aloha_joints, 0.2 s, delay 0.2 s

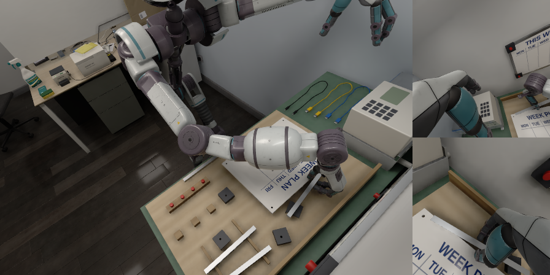R joints 90 5 -56 56 48 -93 32, 851 56 58, -49 -6 -87, 86 11 -49, 22, tips 21 36 153, 30 79 154, 6 79 154. L joints 125 49 -66 104 70 -105 62, 720 244 520, 0 0 -100, -97 -26 0, 119, tips 22 14 152, 30 -130 154, 6 -130 154. Torso joints 471. Base. Camera 1022 -424 891, -59 27 -76, 59 79 -18
[2.188, 0.859, -1.147, 1.823, 1.221, -1.838, 1.077, 1.00, 0.022, 0.014, 0.152, 0.030, -0.130, 0.154, 0.006, -0.130, 0.154, 1.564, 0.093, -0.976, 0.980, 0.842, -1.627, 0.565, 0.19, 0.021, 0.036, 0.153, 0.030, 0.079, 0.154, 0.006, 0.079, 0.154, 0.471, 0.000, 0.000, 0.000]

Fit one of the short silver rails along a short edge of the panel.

[2.188, 0.859, -1.147, 1.823, 1.220, -1.838, 1.077, 1.00, 0.022, 0.014, 0.152, 0.030, -0.130, 0.154, 0.006, -0.130, 0.154, 1.531, 0.122, -0.962, 1.071, 0.822, -1.669, 0.694, 0.19, 0.021, 0.037, 0.153, 0.030, 0.079, 0.154, 0.006, 0.079, 0.154, 0.471, 0.000, 0.000, 0.000]
